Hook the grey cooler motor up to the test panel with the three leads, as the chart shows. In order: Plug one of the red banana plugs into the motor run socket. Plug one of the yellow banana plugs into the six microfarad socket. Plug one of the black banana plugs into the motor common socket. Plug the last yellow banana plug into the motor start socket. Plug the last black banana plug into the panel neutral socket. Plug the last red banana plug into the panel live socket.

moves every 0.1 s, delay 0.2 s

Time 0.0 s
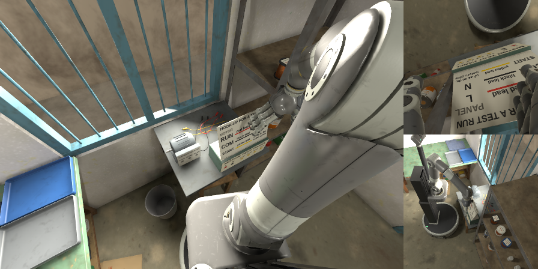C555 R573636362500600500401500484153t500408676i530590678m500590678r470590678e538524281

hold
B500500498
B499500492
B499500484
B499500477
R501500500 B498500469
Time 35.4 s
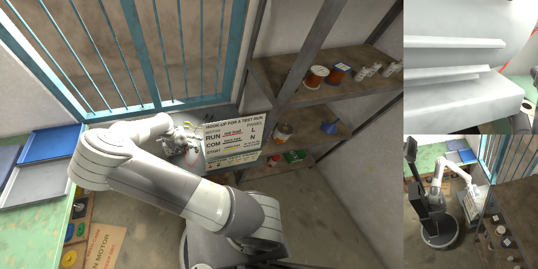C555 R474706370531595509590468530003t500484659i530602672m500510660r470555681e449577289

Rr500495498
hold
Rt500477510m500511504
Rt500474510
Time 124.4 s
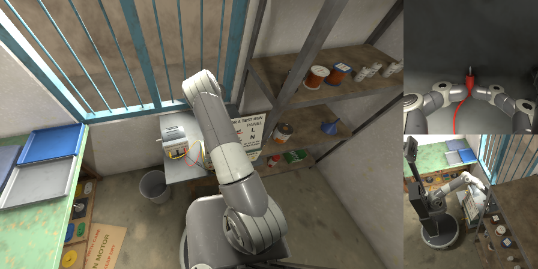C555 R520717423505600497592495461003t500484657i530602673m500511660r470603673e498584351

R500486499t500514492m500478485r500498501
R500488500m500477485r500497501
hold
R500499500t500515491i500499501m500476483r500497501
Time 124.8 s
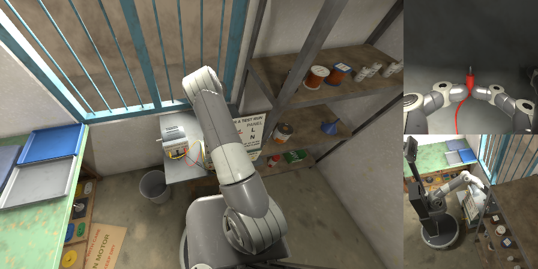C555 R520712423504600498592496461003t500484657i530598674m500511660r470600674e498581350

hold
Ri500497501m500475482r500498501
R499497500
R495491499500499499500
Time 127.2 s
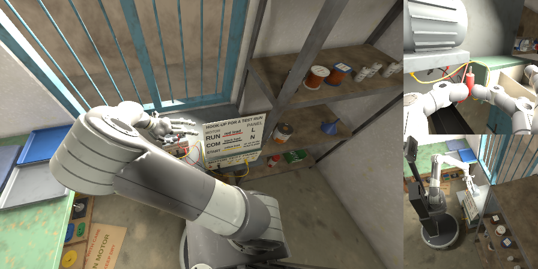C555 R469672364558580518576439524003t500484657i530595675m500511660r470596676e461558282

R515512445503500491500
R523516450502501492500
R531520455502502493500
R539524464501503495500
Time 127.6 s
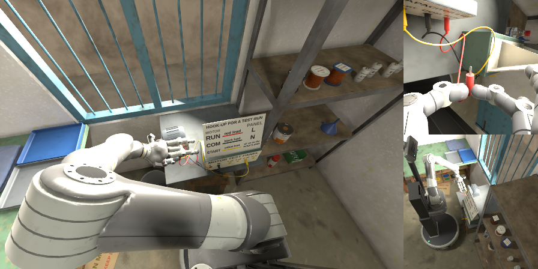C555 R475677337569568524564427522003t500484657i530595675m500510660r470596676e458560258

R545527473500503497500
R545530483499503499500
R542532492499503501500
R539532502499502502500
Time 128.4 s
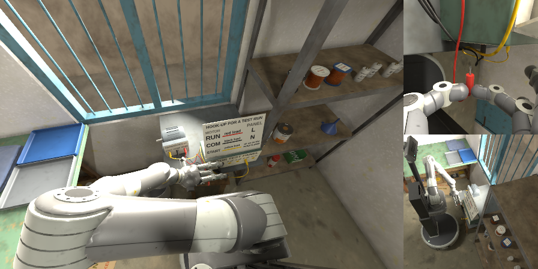C555 R509702326573565521563424517003t500484657i530595675m500510660r470596676e450572258

R508510503
R504504501
hold
hold
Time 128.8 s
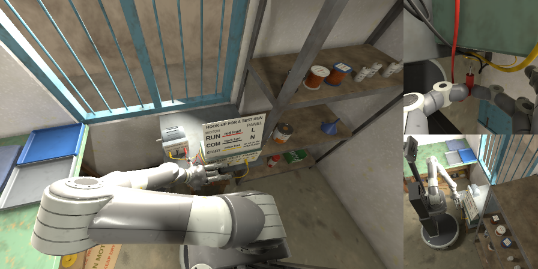C555 R514708328572567520565426517003t500484657i530595675m500510660r470596676e446579265

Ri500505499r500505498
Ri500514493r500516491
R500500500i500516491r500516491
Ri500515490r500515490
Ri500515489r500515489
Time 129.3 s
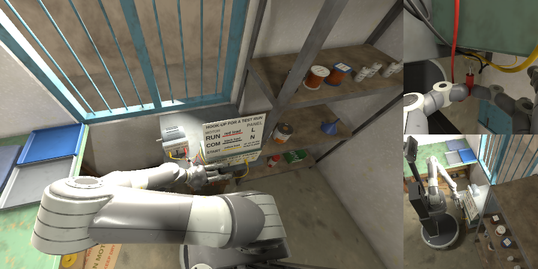C555 R514708328572567520565426517003t500484657i530601673m500510660r470602673e446579265

Ri500513490r500512491
Ri500509492r500508493
Ri500506495r500505496
hold
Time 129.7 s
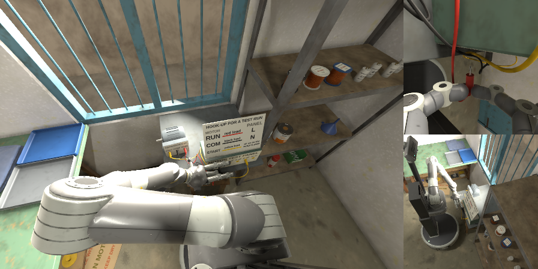C555 R514708328572567520565426517003t500484657i530622659m500510660r470622659e446579265

hold
R503497504
R505495509
R505495512
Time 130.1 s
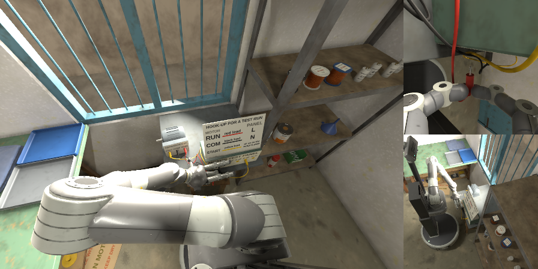C555 R514708329572567520565426517003t500484657i530626655m500510660r470626655e446578265

R504496513
R501498511
R497499508
R492499504
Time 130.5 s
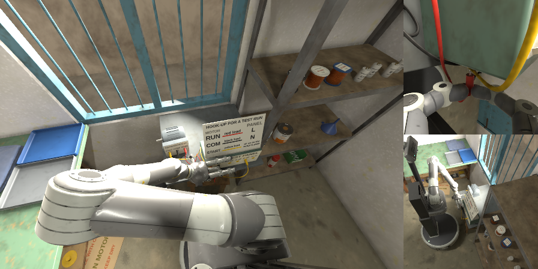C555 R516706334572567519565426517003t500484657i530626655m500510660r470626656e446578269

R487500500
R483501497
R480502495
R480502495e500500495
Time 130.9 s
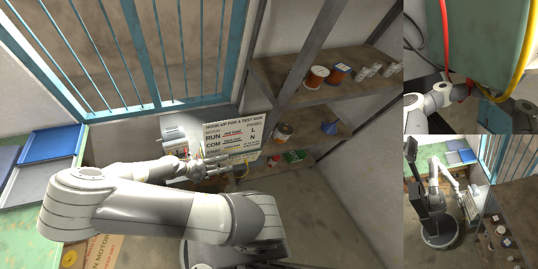C555 R512706335572567519565426517003t500484657i530626655m500510660r470626656e446578267

R481502495e500500496
R483502495500500500500e500501495
R486501496
R495501498
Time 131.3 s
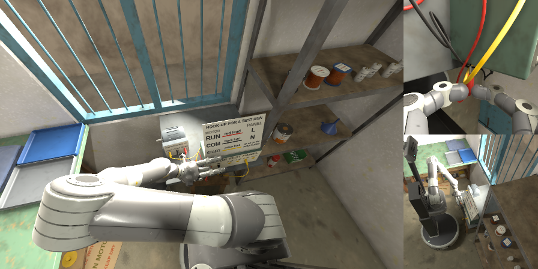C555 R503707332572567520565426516003t500484657i530626655m500510660r470626656e446578264

R503501501
R511501503
R516501504
R520502504
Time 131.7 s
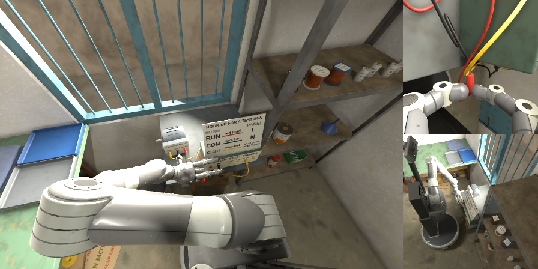C555 R501707332572567520565425516003t500484657i530626655m500510660r470626656e446578264

R520502503
R516501500
R512500499
R508500499
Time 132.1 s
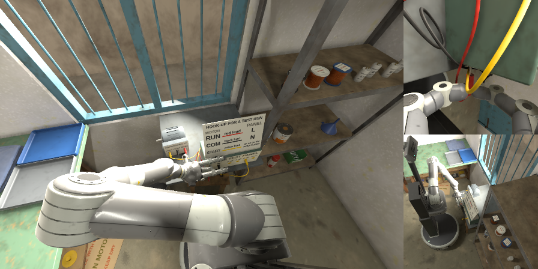C555 R510708334572567520565426517003t500484657i530626655m500510660r470626656e445579268

R504501500
hold
hold
hold
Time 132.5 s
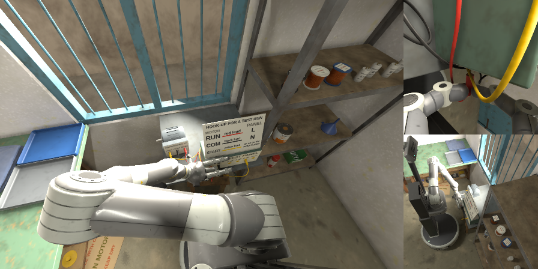C555 R513708333572567520565426516003t500484657i530626655m500510660r470626656e445580268

R500499501
R499498503
R499498505
R499499505
R499500504
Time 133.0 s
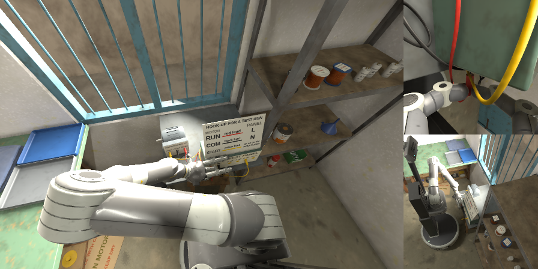C555 R512708335572567520565426517003t500484657i530626655m500510660r470626656e445580269

R500500504
R499500505
R499500505
R498500505
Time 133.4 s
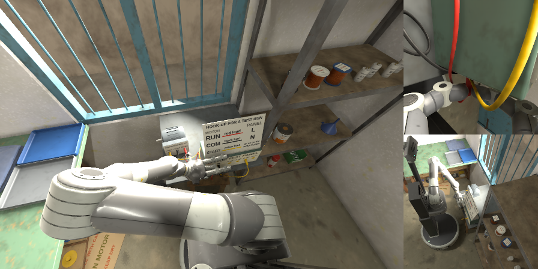C555 R512708336572567520565426516003t500484657i530626655m500510660r470626656e445580270

R498500506
R498500506
R498500507
R498500508
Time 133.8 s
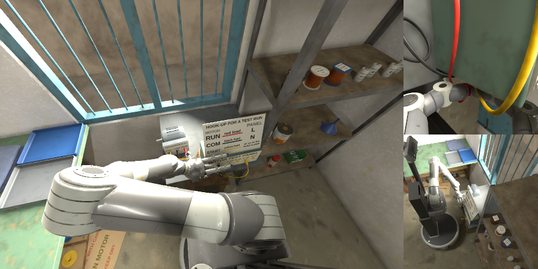C555 R512708338572567519565425516003t500484657i530626655m500510660r470626656e445580271

R497500508
R497500509
R497500510
R497500510
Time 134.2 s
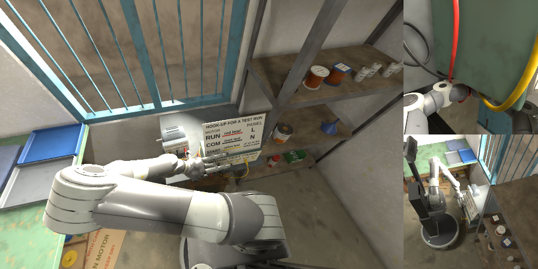C555 R511708339572567519564425517003t500484657i530626655m500510660r470626656e445581272

R501500499500500500500
hold
hold
hold
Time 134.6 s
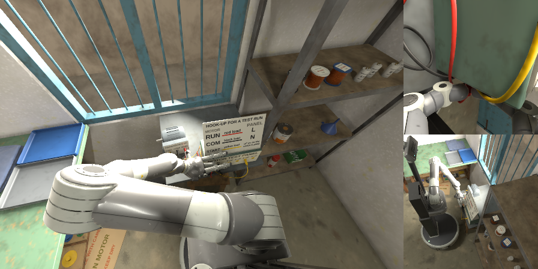C555 R511708339572567520564425517003t500484657i530626655m500510660r470626656e445581271

hold
R502500497
R502500496
R503500493
R503500491
R503500491
R502500492
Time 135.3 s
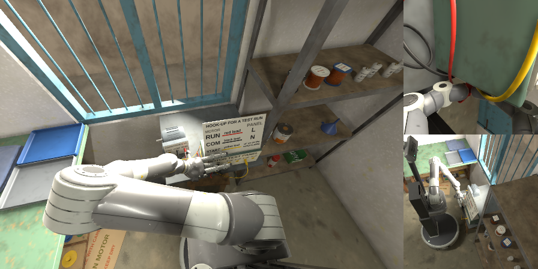C555 R512708338572567520564425517003t500484657i530626655m500510660r470626656e445580270

R502500493500501500500
R502500492
R502499492500502500500
R502499492
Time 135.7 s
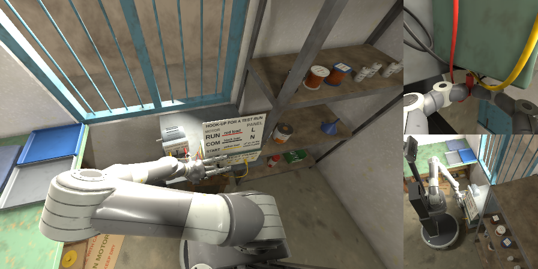C555 R513708335572567519565425516003t500484657i530626655m500510660r470626656e445580268

R501500494
R501500496
hold
hold
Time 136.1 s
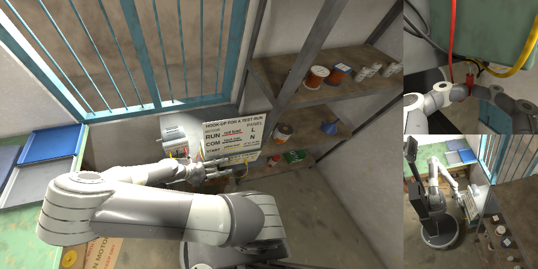C555 R513708332572567518565425515003t500484657i530626655m500510660r470626656e445579267

hold
R497499502500504500500
R493499505500507500500
R492499508499508500500
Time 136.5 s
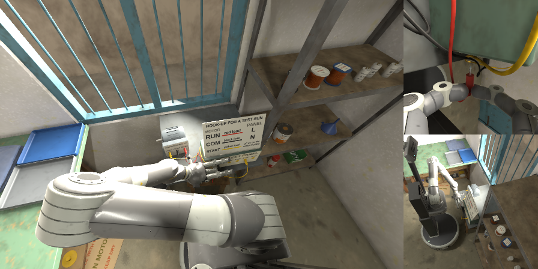C555 R513707332573567516565425513003t500484657i530626655m500510660r470626656e446579268

R494498507499508500500
R496498506500508500500
R498500505500507500500
R502500504500506500500
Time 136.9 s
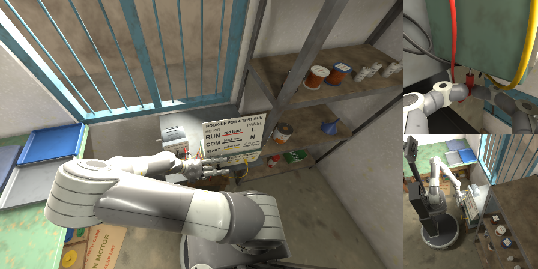C555 R510707334574567507566425506003t500484657i530626655m500510660r470626656e446579275

R506500502500504500500
R509500502500502500500
R511500502
R511500503
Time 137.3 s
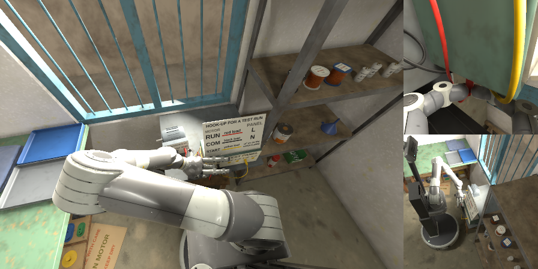C555 R511707335575566502566425502003t500484657i530626655m500510660r470626656e446580279

R510500502
R509500501
R507501501
R504500501
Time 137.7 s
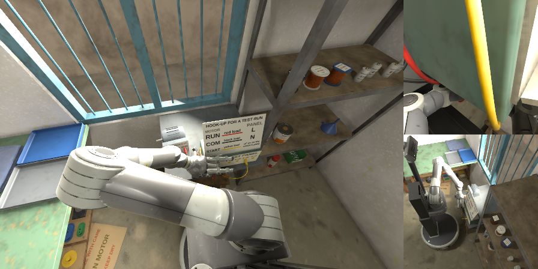C555 R516707336575566502566425501003t500484657i530626655m500510660r470626656e446580281

hold
R498500499
R496500498
R493500498
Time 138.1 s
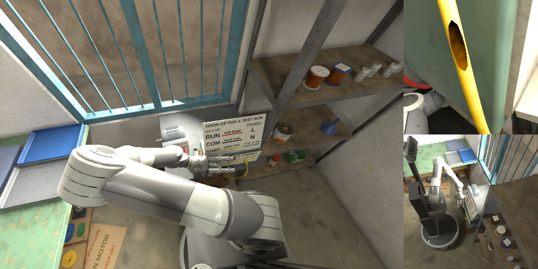C555 R517707336575566502566425501003t500484657i530626655m500510660r470626656e446580282

R492501499
R492501499
R491500498
R491500498500502500500
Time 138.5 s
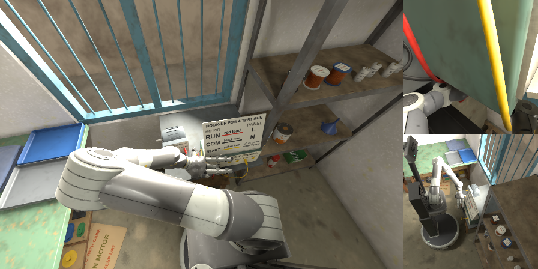C555 R514707336575566502566425501003t500484657i530626655m500510660r470626656e446580280

R491501498
R490502498500502500500
R489501497500502501500
R490500497
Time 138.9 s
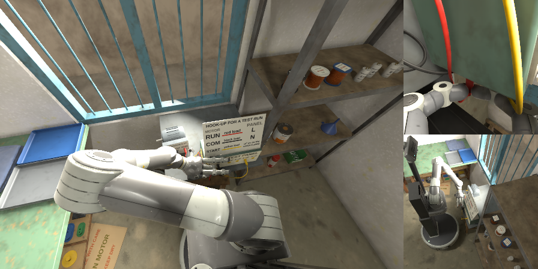C555 R510708335575566501566425500003t500484657i530626655m500510660r470626656e445581279

R492500498500501500500
R495500499
hold
hold
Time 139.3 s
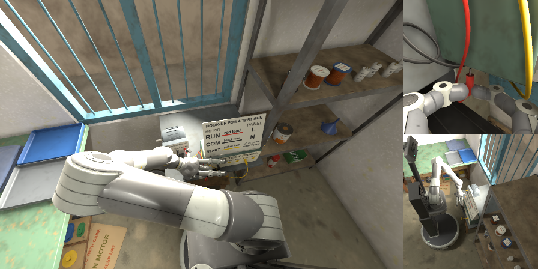C555 R506708333575567499567425498003t500484657i530626655m500510660r470626656e445581278

R505500501500496500500
R509500501500492500500
R510499501500489500500e501496489
R511499501500487500500
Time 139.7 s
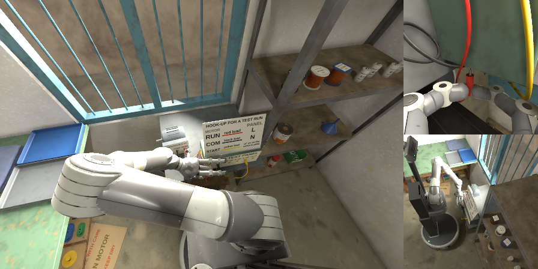C555 R507708334575567502567425502003t500484657i530626655m500510660r470626656e445581277

R509500500500489500500
R507500501500492500500
R504500502500495500500
R502500501501498500500
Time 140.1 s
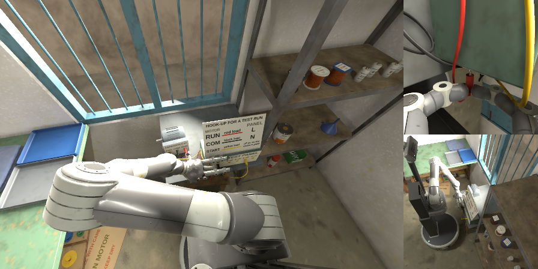C555 R511708335573567515565426514003t500484657i530626655m500510660r470626656e446579272

R501500500501499500500
hold
hold
hold
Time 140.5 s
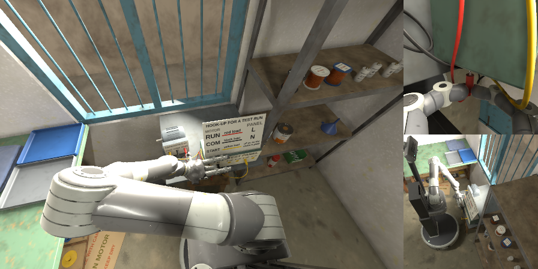C555 R512708335572567518565425515003t500484657i530626655m500510660r470626656e445580270

hold
R500500501
R499500502
R499500503
R499500504
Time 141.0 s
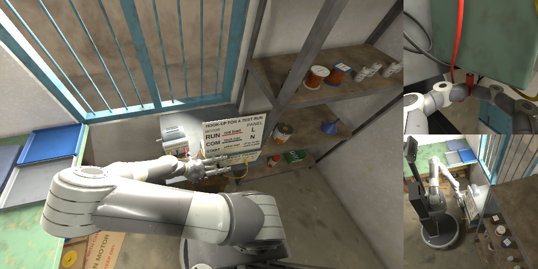C555 R512708335572567518565425515003t500484657i530626655m500510660r470626656e445580270

R499500504
R499500504
R500500504
R500500504
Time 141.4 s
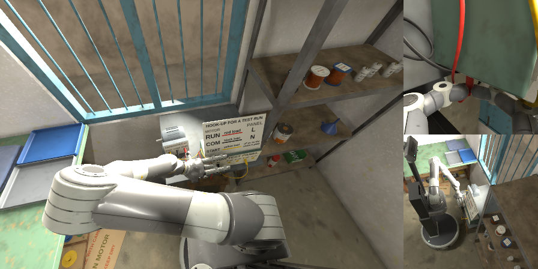C555 R511708337572567518565425515003t500484657i530626655m500510660r470626656e445580271

R499500505
R499500506
R499500506
R499500506
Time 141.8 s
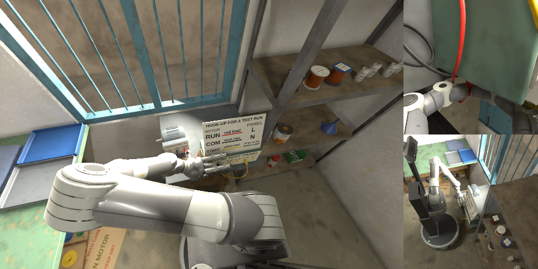C555 R511708339573567517565425515003t500484657i530626655m500510660r470626656e445581273

R499501506
R498501507
R498500509
R498500510
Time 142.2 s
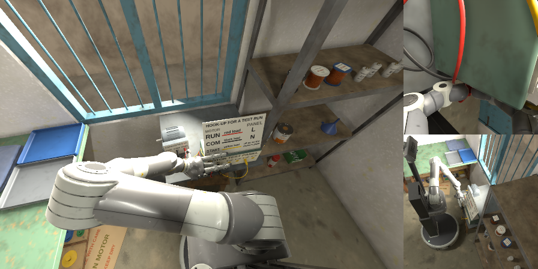C555 R511708340573566517565425515003t500484657i530626655m500510660r470626656e445581273

R498501508
R498501509500499500500
R501500500500500500500
hold
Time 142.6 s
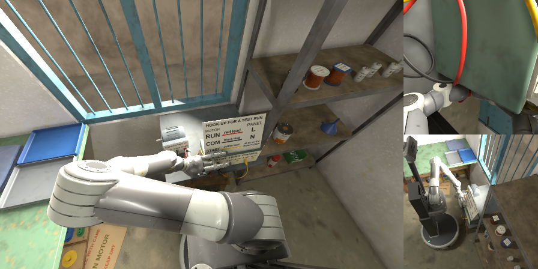C555 R510708341573566517565425515003t500484657i530626655m500510660r470626656e445581274

hold
hold
hold
R501500499t500493501i500498501m500511500r500499501
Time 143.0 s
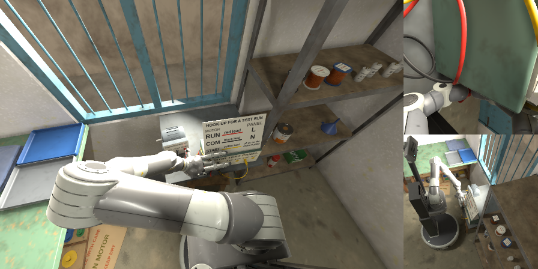C555 R510708341573566518565425515003t500484657i530626655m500510660r470626656e445581273

R501500498t500487502m500517500
R500499497t500486502i500499501m500519500r500499501
R499499497t500490501m500509501
R496496495t500498499m500500501
R494493491t500502499
